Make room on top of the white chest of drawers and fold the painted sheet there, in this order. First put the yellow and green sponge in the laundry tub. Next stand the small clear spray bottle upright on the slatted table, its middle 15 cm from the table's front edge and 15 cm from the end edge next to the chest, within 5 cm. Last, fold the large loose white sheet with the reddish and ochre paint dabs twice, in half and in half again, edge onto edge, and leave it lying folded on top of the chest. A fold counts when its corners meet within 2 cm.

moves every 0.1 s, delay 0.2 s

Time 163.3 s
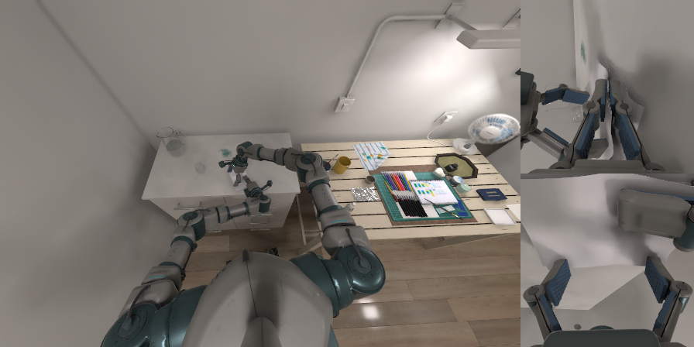C557 R463708370460590480542498409087e547632338 L481710373457536583517593469002e437665294 E485558

R500513498502500496500
R499512498502500494500
R499510498503500490500
R499508497505500487500
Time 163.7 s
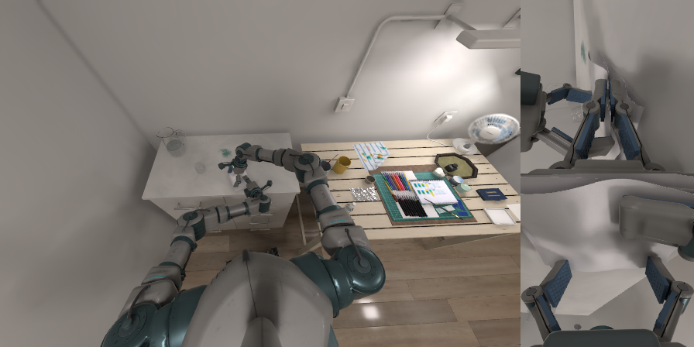C557 R463711370464591482542499409089e545632338 L481710374457535583516594469002e437665294 E485558

R498507497506500486500
R498506498507500485500
R498506498507501486500
R498505497506501487500
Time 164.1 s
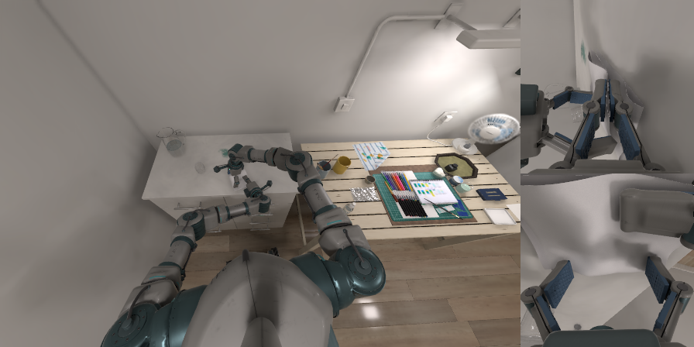C557 R463712370481598489542498409088e538629337 L480710374457535583516594469002e437665294 E485558

R499505497505500489500
R499505498504500492500
hold
hold
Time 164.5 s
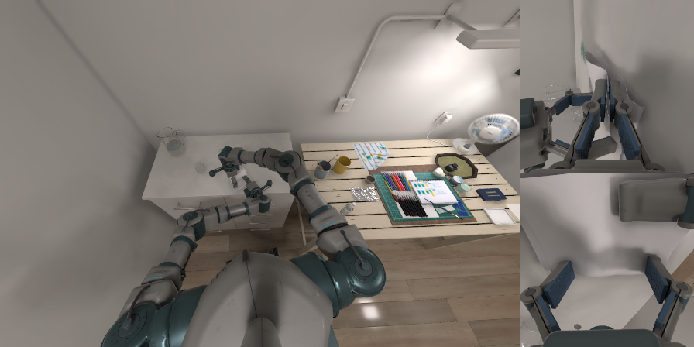C557 R463713370498600497542498409088e528626335 L481710374457535583517594469002e437665294 E485558

hold
R499501497500500500510
R499498497
R499497498
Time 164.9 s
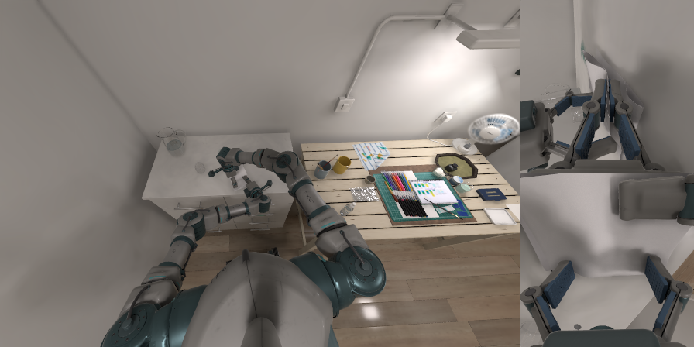C557 R463713370500600498542498409088e526626334 L481710374457535583517594469002e437665294 E485558

R500497499500501500500
R500495498
R500493498
R500486498
